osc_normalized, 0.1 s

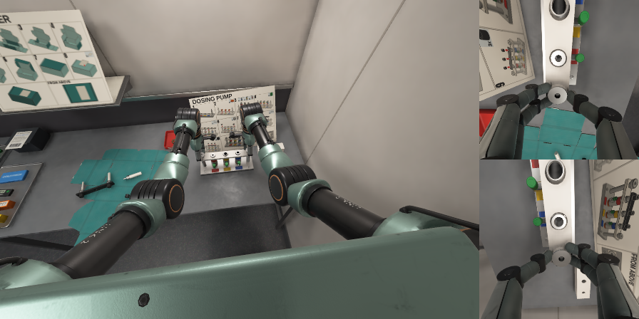R 612 -110 116, 1 0 -100, 100 -2 1, 19, tips 0 -17 145, 12 17 146, -12 21 146. L 612 113 117, 0 0 -100, -100 2 0, 20, tips 0 18 145, 12 -20 146, -12 -17 146. Base. Head -7 57. Camera 126 -6 806, 54 -7 -84, -13 -99 0

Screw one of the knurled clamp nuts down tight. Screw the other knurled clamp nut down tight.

[0.001, -0.004, 0.000, 0.000, -0.004, -0.153, 0.93, 0.000, 0.000, 0.000, 0.000, 0.000, 0.000, 0.000, 0.000, 0.000, 0.002, 0.003, 0.001, 0.000, 0.000, -0.154, 0.92, 0.000, 0.000, 0.000, 0.000, 0.000, 0.000, 0.000, 0.000, 0.000, 0.000, 0.000, 0.000, 0.000, 0.000]
